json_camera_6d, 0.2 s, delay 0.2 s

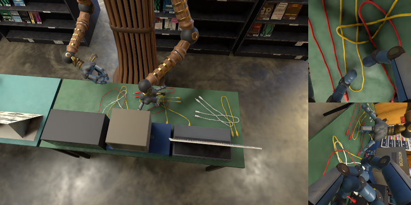R -343 -158 1303, 84 52 18, -19 58 -79, 0, tips 0 15 156, 17 0 179, 0 -24 111, -17 0 179. L -19 -9 1375, 13 31 94, 70 64 -31, 25, tips 0 23 163, 146 0 157, 0 -22 162, -147 0 156. Base. Camera 2061, -3 -41 -91
{"right": {"position": [-0.343, -0.158, 1.303], "rotation": [0.518, -0.628, -0.581, -0.186, 0.580, -0.793], "gripper": 0.000, "thumb": [0.000, 0.015, 0.156], "index": [0.017, 0.000, 0.179], "middle": [0.000, -0.024, 0.111], "ring": [-0.017, 0.000, 0.179]}, "left": {"position": [-0.019, -0.009, 1.375], "rotation": [0.704, -0.696, 0.137, 0.698, 0.645, -0.311], "gripper": 0.025, "thumb": [0.000, 0.023, 0.163], "index": [0.146, 0.000, 0.157], "middle": [0.000, -0.022, 0.162], "ring": [-0.147, 0.000, 0.156]}, "base": [0.000, 0.000, 0.000]}

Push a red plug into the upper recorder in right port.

{"right": {"position": [-0.343, -0.158, 1.303], "rotation": [0.517, -0.629, -0.581, -0.186, 0.579, -0.793], "gripper": 0.000, "thumb": [0.000, 0.019, 0.150], "index": [0.018, 0.000, 0.179], "middle": [0.000, -0.026, 0.113], "ring": [-0.017, 0.000, 0.179]}, "left": {"position": [-0.013, -0.041, 1.390], "rotation": [0.705, -0.696, 0.136, 0.698, 0.645, -0.312], "gripper": 0.025, "thumb": [0.000, 0.023, 0.163], "index": [0.146, 0.000, 0.157], "middle": [0.000, -0.022, 0.162], "ring": [-0.146, 0.000, 0.158]}, "base": [0.000, 0.000, 0.000]}
